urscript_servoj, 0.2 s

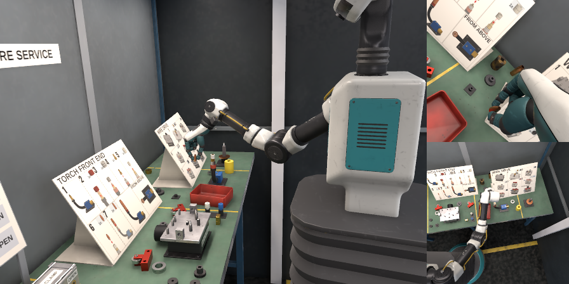R joints 44 25 74 37 -86 -26, 609 -377 166, 0 -1 -100, 92 38 0, 1, tips 15 34 124, 16 55 125, 6 44 64, -10 41 57, -22 41 52. Torso joints 456. Base. Camera 40 829 600, 36 -89 -27, -93 -36 -4
servoj([0.7719, 0.4323, 1.2937, 0.6533, -1.5070, -0.4577])
rq_move(252)
set_thumb([0.015, 0.034, 0.124])
set_index([0.016, 0.055, 0.125])
set_middle([0.006, 0.044, 0.064])
set_ring([-0.010, 0.041, 0.057])
set_little([-0.022, 0.041, 0.052])
set_torso([0.456])
set_base([0.000, 0.000, 0.0000])

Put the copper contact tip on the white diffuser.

servoj([0.7919, 0.5269, 1.2964, 0.8380, -1.6016, -0.6166])
rq_move(255)
set_thumb([0.016, 0.046, 0.121])
set_index([0.018, 0.044, 0.121])
set_middle([0.006, 0.044, 0.063])
set_ring([-0.010, 0.042, 0.056])
set_little([-0.021, 0.041, 0.051])
set_base([0.000, 0.000, -0.0002])
